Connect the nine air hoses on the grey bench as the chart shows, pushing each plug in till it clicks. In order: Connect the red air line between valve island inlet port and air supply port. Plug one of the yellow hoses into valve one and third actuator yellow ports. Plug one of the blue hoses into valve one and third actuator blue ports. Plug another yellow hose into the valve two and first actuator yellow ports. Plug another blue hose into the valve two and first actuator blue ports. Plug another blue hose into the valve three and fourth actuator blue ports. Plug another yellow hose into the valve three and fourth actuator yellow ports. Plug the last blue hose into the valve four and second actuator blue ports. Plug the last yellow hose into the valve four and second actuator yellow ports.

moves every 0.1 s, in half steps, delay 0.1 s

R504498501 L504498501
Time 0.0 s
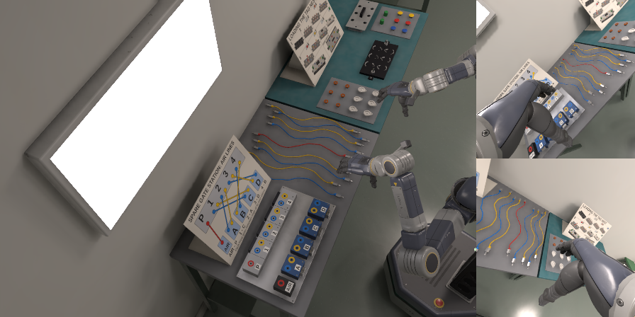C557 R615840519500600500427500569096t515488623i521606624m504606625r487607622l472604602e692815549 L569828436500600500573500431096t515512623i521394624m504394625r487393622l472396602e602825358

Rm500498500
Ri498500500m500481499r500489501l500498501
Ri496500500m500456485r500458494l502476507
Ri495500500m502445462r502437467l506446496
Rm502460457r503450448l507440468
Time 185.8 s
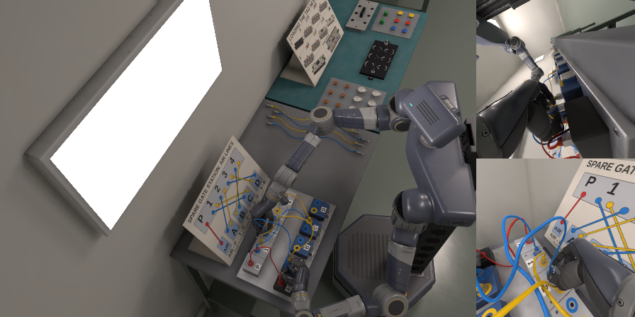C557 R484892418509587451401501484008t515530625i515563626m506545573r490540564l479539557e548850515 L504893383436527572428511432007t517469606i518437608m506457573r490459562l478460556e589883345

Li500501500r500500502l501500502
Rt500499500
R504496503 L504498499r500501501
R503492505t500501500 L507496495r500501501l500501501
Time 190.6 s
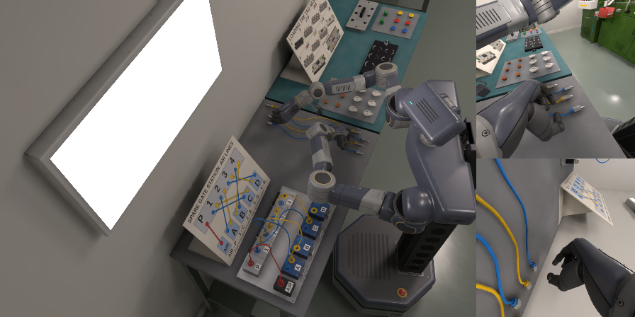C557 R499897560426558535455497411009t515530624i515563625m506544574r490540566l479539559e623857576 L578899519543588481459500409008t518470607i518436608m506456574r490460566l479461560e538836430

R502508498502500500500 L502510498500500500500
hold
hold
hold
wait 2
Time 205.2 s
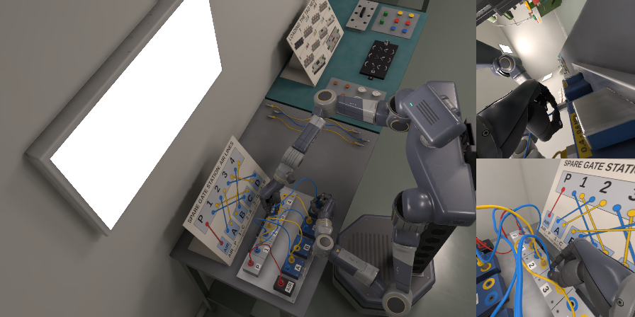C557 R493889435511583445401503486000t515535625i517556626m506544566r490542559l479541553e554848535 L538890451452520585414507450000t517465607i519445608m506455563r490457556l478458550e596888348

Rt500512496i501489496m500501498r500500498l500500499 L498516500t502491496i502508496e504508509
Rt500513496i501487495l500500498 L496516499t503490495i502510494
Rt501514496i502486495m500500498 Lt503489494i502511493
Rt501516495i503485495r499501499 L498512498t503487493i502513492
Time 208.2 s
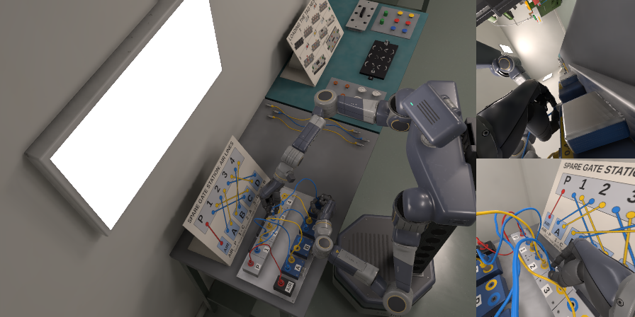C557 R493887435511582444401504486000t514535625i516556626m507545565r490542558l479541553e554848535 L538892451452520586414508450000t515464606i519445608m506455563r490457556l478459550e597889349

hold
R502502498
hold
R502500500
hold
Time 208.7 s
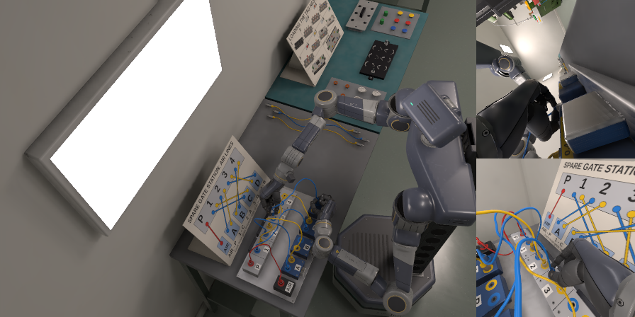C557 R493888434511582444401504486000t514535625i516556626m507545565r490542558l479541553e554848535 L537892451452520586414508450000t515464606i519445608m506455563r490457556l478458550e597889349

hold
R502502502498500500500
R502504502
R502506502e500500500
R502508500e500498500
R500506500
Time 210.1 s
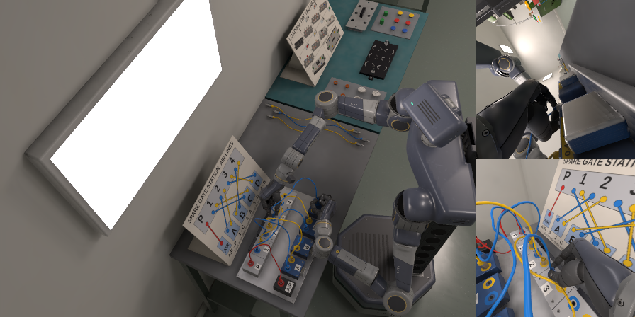C557 R493891435511581443401503486000t515535625i516556626m507545565r490542557l478541552e554850536 L538892451452520586414507450000t515464606i519445608m506455563r490457556l478459550e597889349

hold
Rr500501499
hold
hold
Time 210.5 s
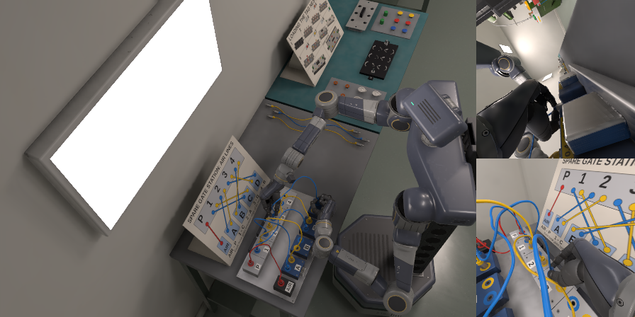C557 R493891435511581443401503486000t516536625i517556626m507545563r490543556l478542551e555851536 L538892451452520586414507450000t515464606i519445608m506455563r490457556l478458550e597889349

R502520498 L496510497
R502524498 L495512497
R504528499
R504530499 L495512497
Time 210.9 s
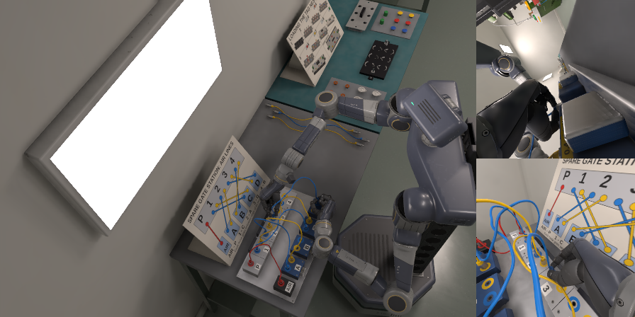C557 R493892435510581442401503486000t517536625i517556626m507545563r490543556l478542551e555851536 L537892451452520586414507450000t515464606i519445608m506455563r490457556l478459550e597889349

L493516496
L493520496
R500514498 L495522495
R499506496
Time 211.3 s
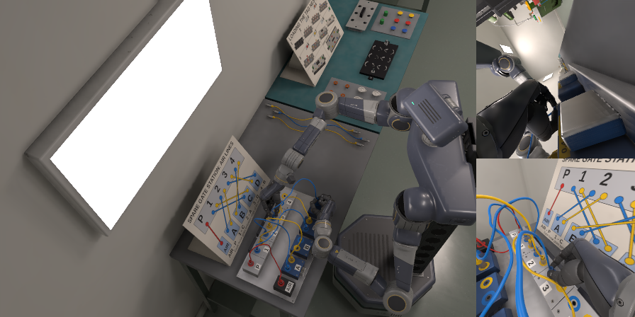C557 R493893435510581442401502486000t517536625i517556626m507545563r490543556l478542551e555852536 L537892451453519586413508450000t516464606i519445608m506455563r490457556l478458550e597889349

R499502496 L497522495
R499498496 L499522496
R499496496 L496522497
L493520496
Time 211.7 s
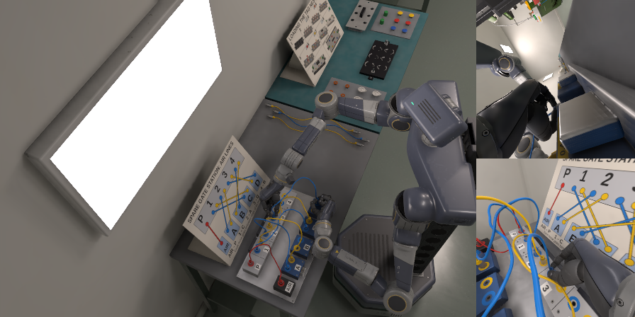C557 R493892435511582443401504486000t516535625i517555626m507545563r490543556l478542551e554851535 L537892451452519586414508450000t515463606i519444608m506455563r490457556l478458550e597889349

L493520495
L493520493
L495520493
L499520494
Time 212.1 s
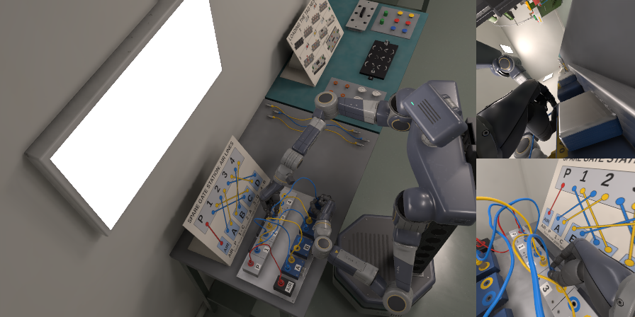C557 R493892435511582444401504486000t515535625i517555626m507545563r490543556l478542551e554851535 L537892451453519586413508451000t515463606i518444608m506455563r490457556l478458550e597889349

R500498498 L502516498
R502496498e499490504 L504510503
R504494499 L504506503
R502492498 L504502503
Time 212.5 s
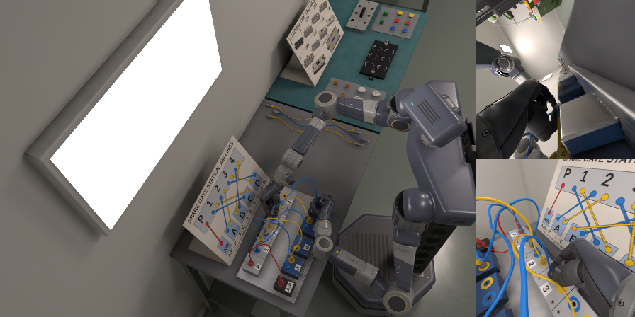C557 R493892435511582444401504486000t515535625i517555626m507545563r490543556l478542551e554850535 L537892451452520586414508450000t515463606i519444608m506455563r490457556l478458550e597889349

hold
hold
hold
hold
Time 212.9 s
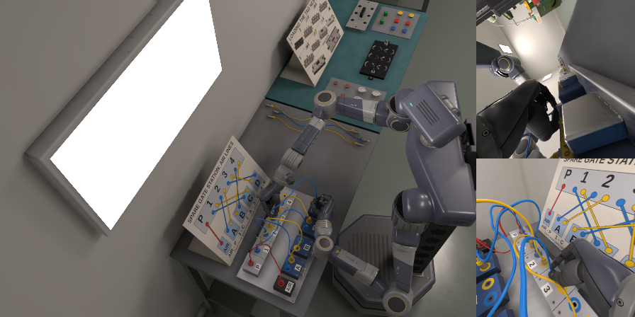C557 R493891434511582444401504486000t513535625i517555626m507545563r490543556l478542551e554850535 L538892451452520585414507450000t516464606i519445608m506455563r490457556l478459550e597889348

L502502500
L500500500
L498504500
L498508500
L500510500
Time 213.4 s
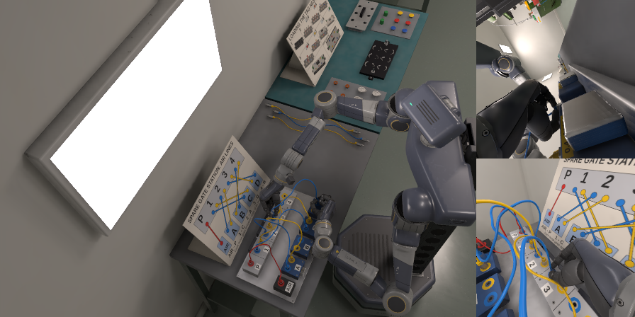C557 R493891434511582443401504486000t512536625i517555626m507545563r490543556l478542551e554849535 L537892451452520586414507450000t516464606i519445608m506455563r490457556l478458550e597889349

hold
R502500502t504515495i501487495
Rt504512497i500493498
Rt504508498i500496499m500500501r500499501l500500501
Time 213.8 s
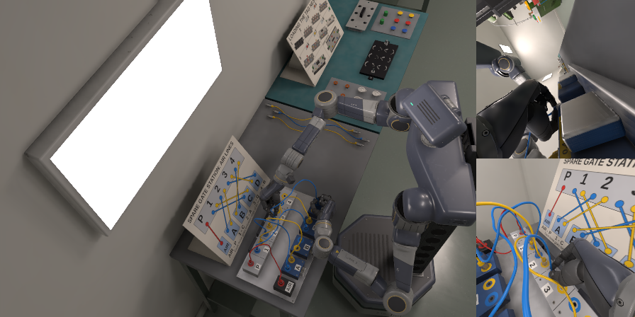C557 R493891434511582443401503486000t512537625i518550625m507545563r490543556l478542551e554849535 L537892451452520586414507450000t516464606i519445608m506455563r490457556l478458550e597889349

Rt504510497i501494498
Rt504512496i501492497
Rt504514496i501491497
Rt505515495i502490496m500500499r499501499
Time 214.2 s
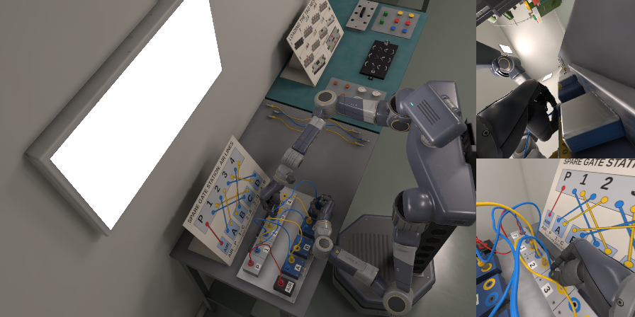C557 R493890434511581443401503486000t512537625i517550625m507545564r490542557l478542552e554849535 L537892451452520586414507450000t516464606i519445608m506455563r490457556l478458550e597889349

Rt504516495i502489496l500500499
Rt504517495i502488495
hold
hold
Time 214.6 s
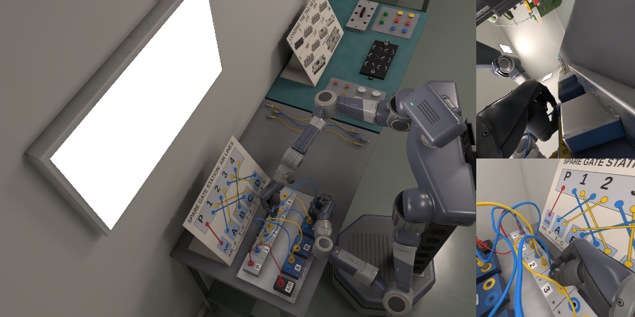C557 R493890434511581443401503486000t512537625i517550625m507545563r489543556l478542551e554849535 L537892451452520586414507450000t516464606i519445608m506455563r490457556l478459550e597889349

Rt504517494i502487495
hold
hold
Rt504518494i502487494
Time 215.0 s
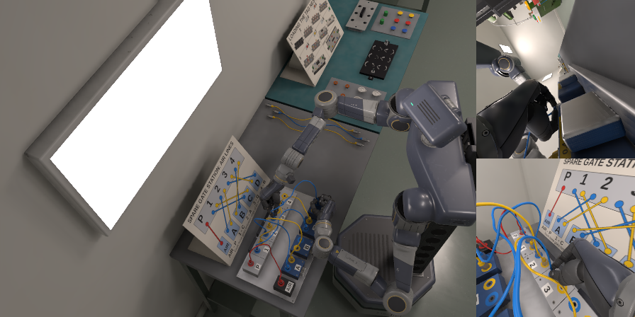C557 R493890434511581443401503486000t512538625i517550625m507545563r489543556l478542551e554849535 L537892451452520586414507450000t516464606i519445608m506455563r490457556l478459550e597889349

hold
L498510500
L498514498
L496518497
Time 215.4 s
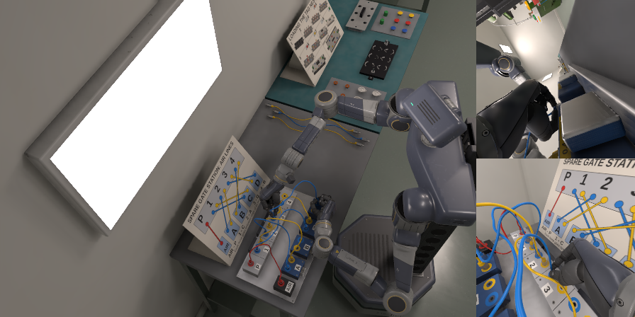C557 R493890434511581443401503486000t512538625i517551625m507545563r489543556l478542551e554849535 L537892451452520586414507450000t516464606i519445608m506455563r490457556l478458550e597889349

L496520497
L497522495
hold
L496516499
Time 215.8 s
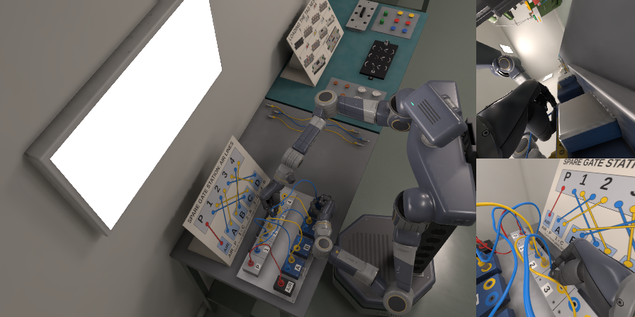C557 R493890434511581443401503486000t512538625i517551625m507545563r489543556l478542551e554849535 L537893451452520586414508450000t516463606i519445608m506455563r490457556l478458550e597889349

hold
L494514499
L493514496
L493514495
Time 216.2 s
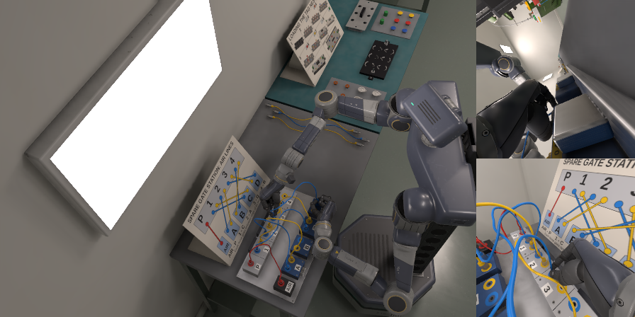C557 R493890434511582443401503486000t512538625i517551625m507545563r489543556l478542551e554849535 L537893451453519586413508450000t516463606i519445608m506455563r490457556l478458550e597889349

L495514495
L498512498
L504506503
L505502505
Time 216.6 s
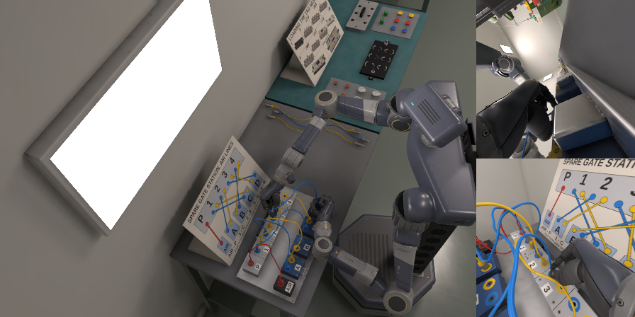C557 R493890434511581443401503486000t512538625i517551625m507545563r489543556l478542551e554849535 L537893451452520586414508450000t516463606i519444608m506455563r490457556l478458550e597889349

L505498505
L503496505
hold
hold
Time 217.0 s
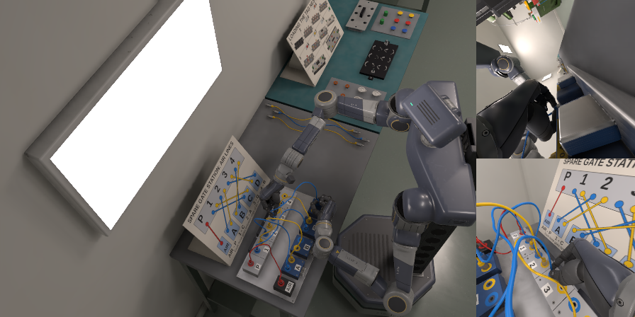C557 R493890434511582443401503486000t512538625i517551625m507545563r489543556l478542551e554849535 L538893451452520585414507450000t517464606i519445608m506455563r490457556l478458550e597889348

hold
Rt504512496i502491497m500500502r500499501l501500501 Lt502489494i502509494m500500502r500500502l501501501
Rt503501499i499502500m500500506r501498506l501499502 Lt501498498i500500498m500500504r500502506l501501503
Rt503493499i498511500m500499510r500499506l501498507 Lt501505502i499492500m500502508l501502507
Rt503492499i498514500m500499508r500499504l500498504 Lt501505500i499491500m500501509r500502507l500501505
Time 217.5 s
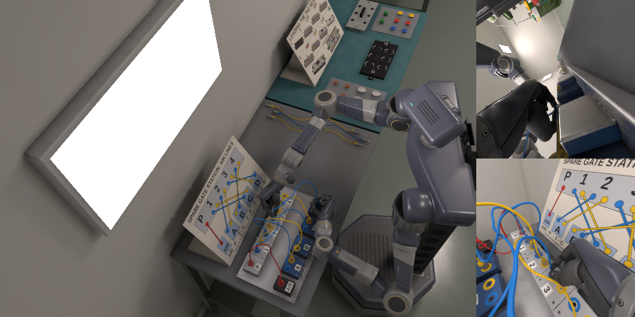C557 R493890434511582443401503486000t512537625i517551625m507544567r490541560l478541552e554849535 L538893451452520585414507450000t517465606i519444607m506456565r490459559l479460553e597889348

Rt503493500i497515500m500500505r500500502 Lt500505501i499492501
Ri499507500r500500502l500500502 Li500497500m500500502r500500504l500500502
Rt500499500i500501500r500500502 Lt500501500m500500502
Rr500500502 Li500501500l500500502
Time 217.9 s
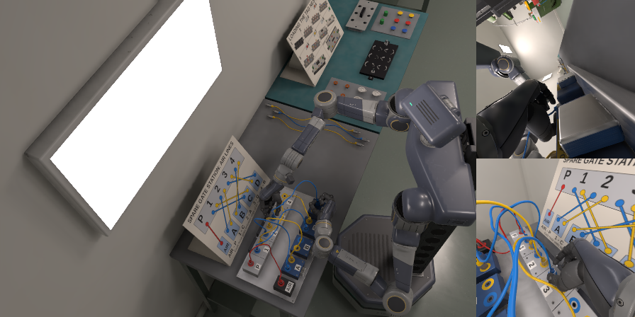C557 R493891434511582443401504486011t515529624i515565625m507544574r490541563l478540557e554849535 L538893451452520586414507450009t518470607i518436608m506457573r490460565l478461558e597889349

Rl501500502
Rr500499501
R501496504r500499501 L505498497l501500501
R502490509r500499501 L508496491
R501478515 L513490484498500500500
R498466522502498500500 L517482477496500497500
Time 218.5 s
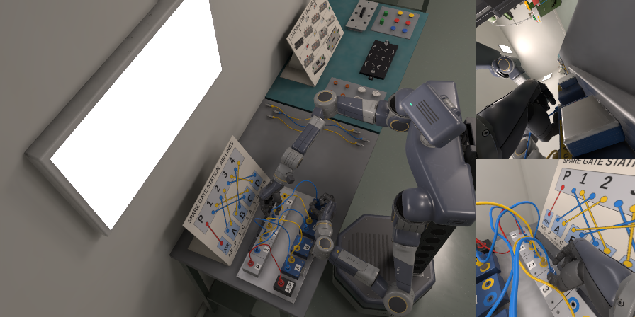C557 R493891435511582443401504486010t515530624i515564625m507544574r490540565l479540559e554849536 L538893451452520585414507450009t518470607i518436608m506457574r490460566l479461559e598889348

R492450529505496505500 L519466475493498493500
R489436533509494508500 L518448481490498490500e497470473
R485424536514492513500 L514430493487498483500
R482420539519488516500e500442510 L510416502484498478500
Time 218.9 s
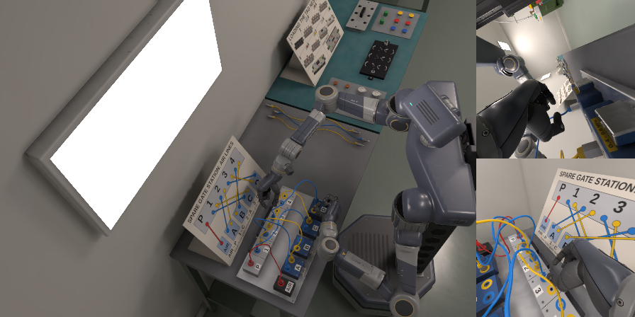C557 R491880441510584447401501483010t515530624i515564625m507544574r490540566l479540559e555844539 L542885445452527584415509448009t518470607i518436608m506457574r490460566l479461560e600883343

R485428544522486521500 L506412509482498476500
R493440554524484523500 L505412513483498474500
R507458567524484525500 L504418519483500472500
R519476577522484525500e538480555 L507426526483500472500
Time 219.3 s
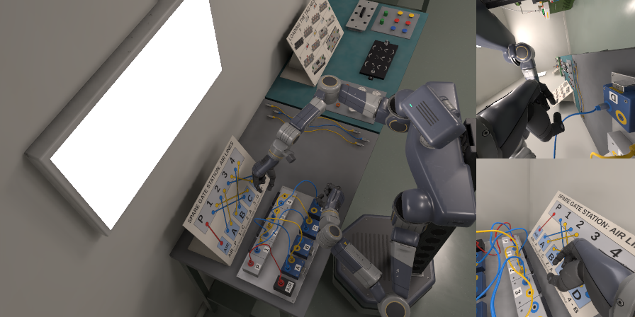C557 R487867449503591459404492475010t515530624i515564625m507544574r490540566l479540559e556833543 L543870446457544579417516446009t518470607i518436608m506457574r490460566l479461560e585868335

R530492586522484525500 L513442539485500473500
R535504591524484525500 L518460553486502471500
R538510593524484523500e566506568 L525480568484502470500
R540508596524482523500e574504566 L532494582481502472500
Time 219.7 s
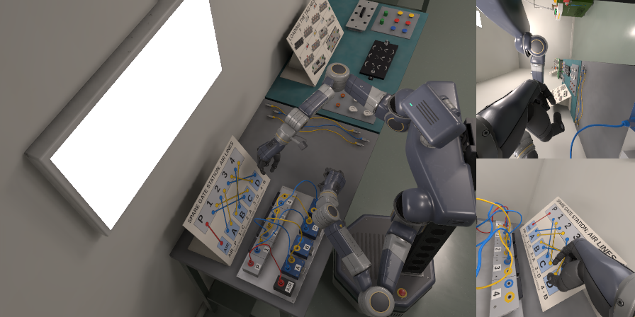C557 R492863470487596477412478459010t515530624i515564625m507544574r490540566l479540559e567831556 L546856454471564571422527443009t518470607i518436608m506457574r490460566l479461560e568849337

R542506596524482523500e580508561 L537504591481504472500
R542506596524484523500e585518556 L540504598479504471500
R538506595524484521500 L539500600477502471500
R536510595524484521500e588520540 L541498600477500473500
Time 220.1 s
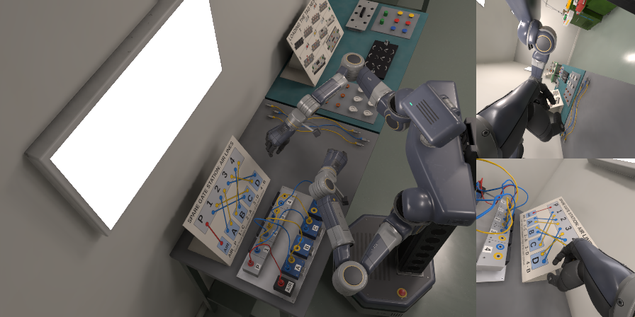C557 R499864491471595492422472444010t515530624i515564625m507544574r490540566l479540559e584833570 L553856472488579560428535440009t518470607i518436608m506457574r490460566l479461560e549832352

R528516593523486519500e584522531 L541496598475500474500
R520522592523486519500e577528522 L541492598474500476500
R509530589525488517500e566534515 L540498594472500478500
R501536586525488517500e555532509 L538508587469498480500
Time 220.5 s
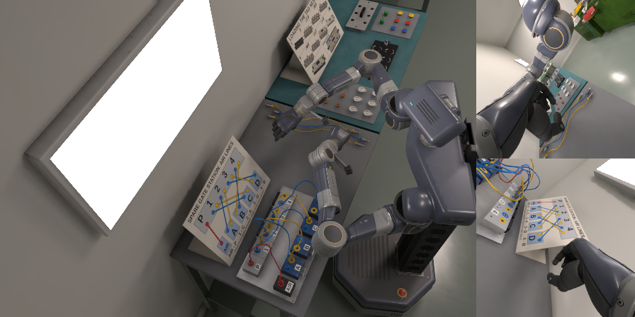C557 R505868513457590504434472431010t515530624i515564625m507544574r490540566l479540559e603838577 L563856494505590544435536433009t518470607i518436608m506457574r490460566l479461560e536818379

R498540583525490515500 L534524576469496480500
R496536583525492515500 L527540567469494482500
R496536581525492515500 L525556556468494485500
R496538579524492513500 L523566547468492487500
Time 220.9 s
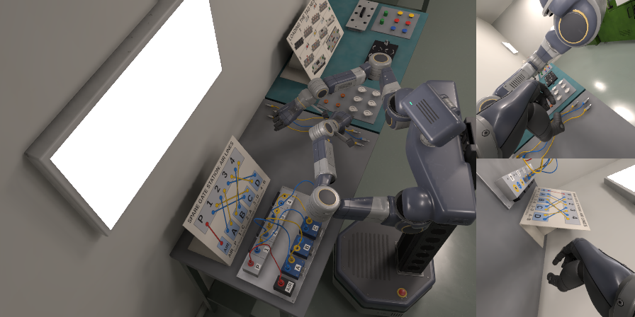C557 R504876532445582517442478421010t515530624i515564625m507544574r490540566l479540559e614846578 L570861511519596522442529424009t518470607i518436608m506457574r490460566l479461560e535813405

R496538579524492513500e526536493 L522574545468490487500
R496536579526492513500 L522576545468490487500
R498536579526492513500 L522578545468490485500
R498540579525492515500 L522580543470490486500
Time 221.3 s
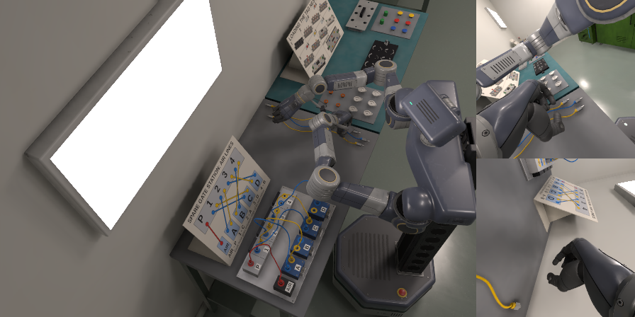C557 R502883548437573526448485416010t515530624i515564625m507544574r490540566l479540559e621855577 L575875520527596501448516416009t518470607i518436608m506457574r490460566l479461560e538818426

R496542571522492515500e512548482 L519580536474492487500
R497544556518494510500e504542482 L514576529480494488500
R498540540515496507500e500540482 L508564520487496491500
R499532524509496506500e495532485 L506548509495498495500
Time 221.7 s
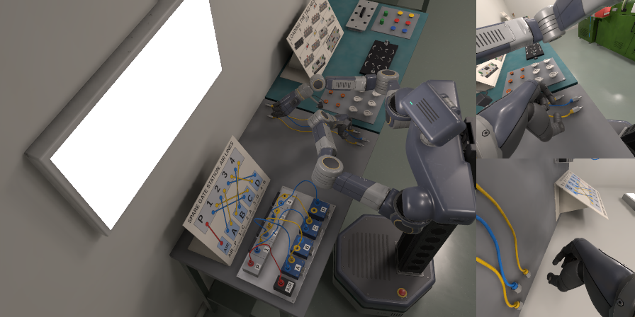C557 R501892565428562533455495411010t515530624i515564625m507544574r490540566l479540559e624866573 L579892528538591483455502411009t518470607i518436608m506457574r490460566l479461560e544829442

R500520510 L504528503498498498500
R502510500 L502514498
L500504498
R502500498
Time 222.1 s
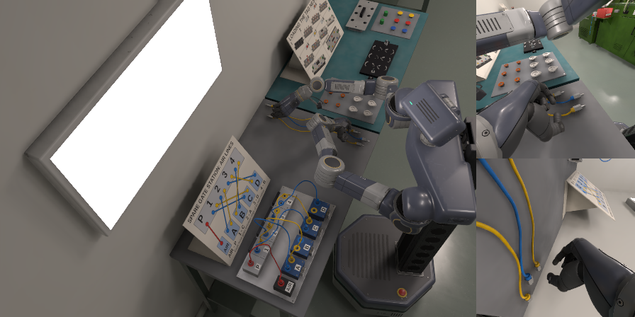C557 R500898570426558534457498410010t515530624i515564625m507544574r490540566l479540559e624871570 L580902531543588479456500410009t518470607i518436608m506457574r490460566l479461560e546835445

L502500498
hold
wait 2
R501496494 L501498496
L501498494
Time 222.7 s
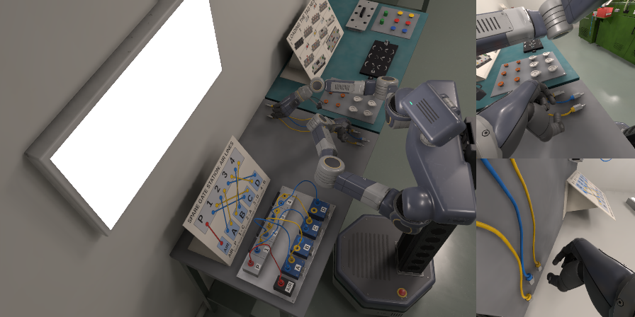C557 R500899570426558534457498410010t515530624i515564625m507544574r490540566l479540559e624871570 L580902531542588479456500410009t518470607i518436608m506457574r490460566l479461560e546835445

R503496496 L501498494
R503496496
hold
hold
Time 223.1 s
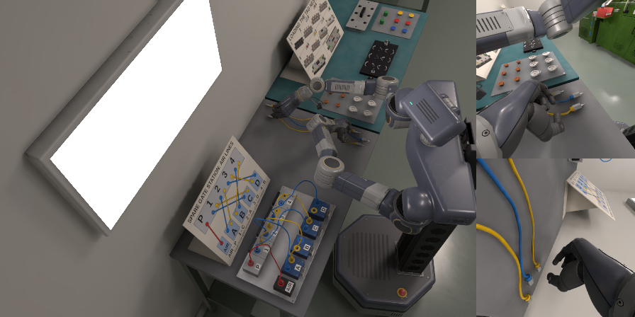C557 R500898570426558534457498410010t515530624i515564625m507544574r490540566l479540559e624871570 L580902530542588480456500410009t518470607i518436608m506457574r490460566l479461560e546835445

R500514498
R501530496
R501538496
R503538496
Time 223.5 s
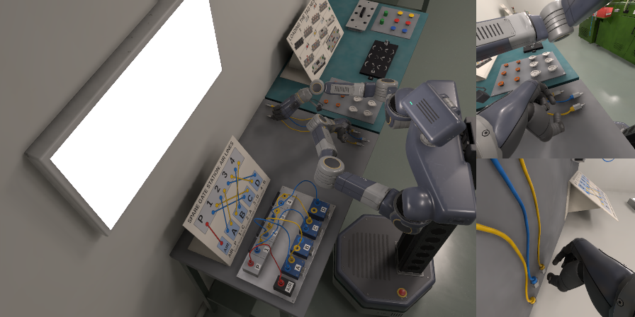C557 R500903569426558534457498410010t515530624i515564625m507544574r490540566l479540559e624873569 L580902530542588479456500410009t518470607i518436608m506457574r490460566l479461560e546835445

R503530496
R502516498e497506495
R502506498e498498502
hold
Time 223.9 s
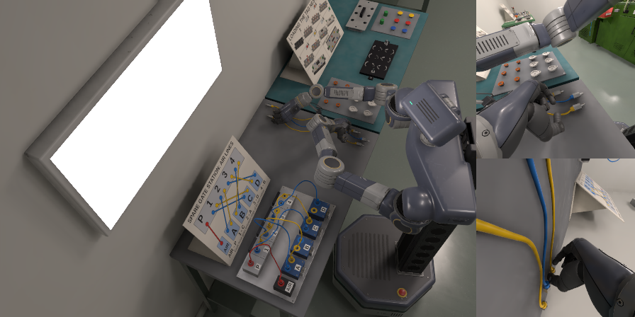C557 R500908569426557534457498410010t515530624i515564625m507544574r490540566l479540559e624877567 L580902530542588479456500410009t518470607i518436608m506457574r490460566l479461560e546835445

hold
Rt501503500i500498500
Rt502507498i501493498m500500498r500500498l500500498
Rt502512497i502488497m500500497r500500497
Rt502511497m500500497r500500497l501500497
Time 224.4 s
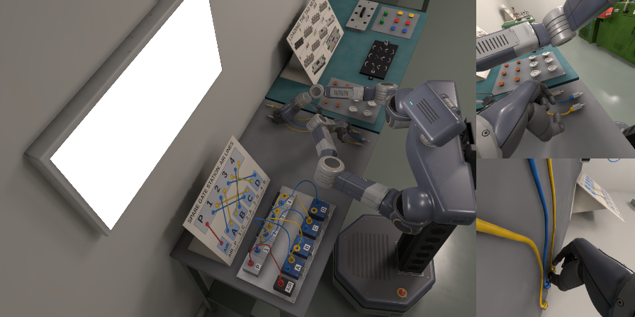C557 R500909569426557534457498410004t515534623i516560624m507544573r490540565l479540558e624876567 L580902530542588480456500410009t518470607i518436608m506457574r490460566l479461560e546835445

Rm500500497r500500497
Rt501507498i501493498m500500497r500500497l501501498
Rm500500497r500500497l500500498
R500498498t501508498i501492498m500500497r500500497l500500498
R500496498m500500497l500500498
R500492498i501492497m500500497r500501497l500501498
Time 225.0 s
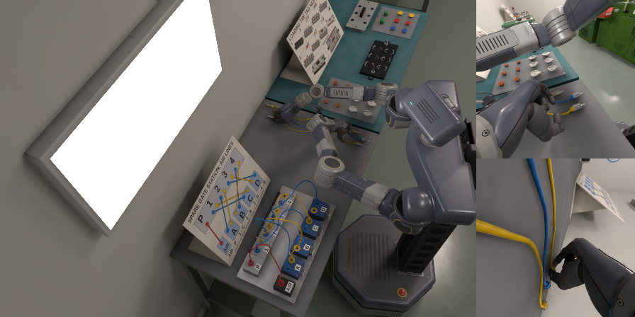C557 R500909569426558534457498410000t515537623i516558624m507544568r490540560l479540555e624876567 L580902530542588480456500410009t518470607i518436608m506457574r490460566l479461560e546835445

R500486498t501505499i501495498m500500497l500501498
R502476498t500502500i500498500
R503462496i500498500m499500500r499502500
R502448498l500500501
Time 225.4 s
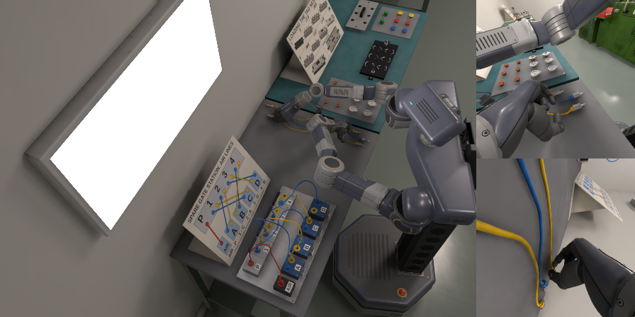C557 R500906569426558534457498410000t515537623i516558624m507544564r490541557l478541552e624875568 L580902530542588479456500410009t518470607i518436608m506457574r490460566l479461560e546835445

R500432498t500504499i500496499m500500502r500501501e498460522
R500420498r500500501e497450526
R501412496e495448524
R501408496i501496499e494450521
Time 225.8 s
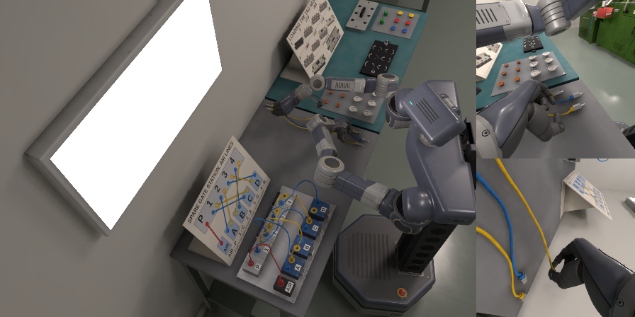C557 R500892570426558535457498410000t515537624i516558625m507544565r490542558l478541553e624867572 L580902530542588479456500410009t518470607i518436608m506457574r490460566l479461560e546835445

R501414496e492450519
R503428496
R502450498
R500472498
